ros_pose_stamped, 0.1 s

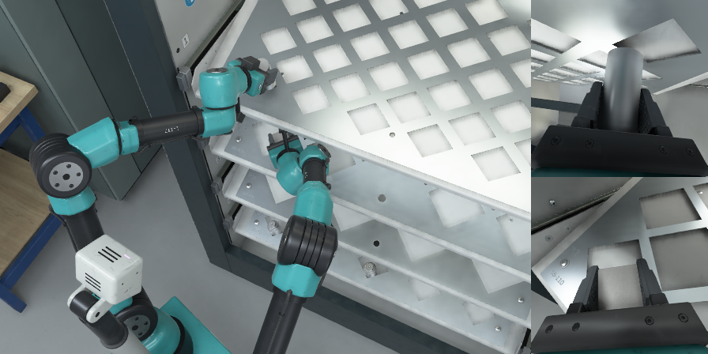R 667 284 1035, 51 81 -29, 86 -48 19, 45. L 648 301 1321, 84 13 -52, -13 99 4, 45. Camera -3 -493 2435, 33 43 -84, 70 -70 -9
right_pose: {position: {x: 0.6668, y: 0.2842, z: 1.0345}, orientation: {x: -0.663, y: -0.454, z: -0.547, w: 0.235}}
right_gripper: {position: 0.0449}
left_pose: {position: {x: 0.6475, y: 0.3013, z: 1.3207}, orientation: {x: -0.045, y: 0.871, z: 0.050, w: 0.486}}
left_gripper: {position: 0.0447}

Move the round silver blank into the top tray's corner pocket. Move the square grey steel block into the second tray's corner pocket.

right_pose: {position: {x: 0.6563, y: 0.3250, z: 1.0315}, orientation: {x: -0.661, y: -0.454, z: -0.548, w: 0.236}}
right_gripper: {position: 0.0349}
left_pose: {position: {x: 0.6408, y: 0.3306, z: 1.3147}, orientation: {x: -0.046, y: 0.871, z: 0.051, w: 0.486}}
left_gripper: {position: 0.0348}
